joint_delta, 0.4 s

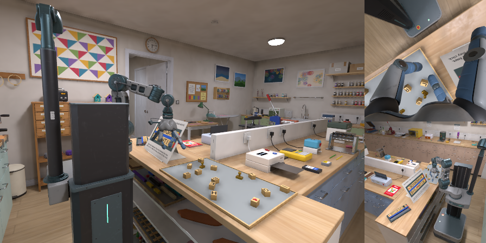R joints 90 40 -10 125 -1 66 -52, -106 -368 143, 1 0 -100, 22 -97 0, 27, tips 0 -23 158, 124 0 138, 0 23 158, -124 0 138. Torso joints 576. Base. Camera -967 190 417, 79 -61 -13, -61 -79 3

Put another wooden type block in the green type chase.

R581519661357509477645499t500500501i500500500m500500500r500500500
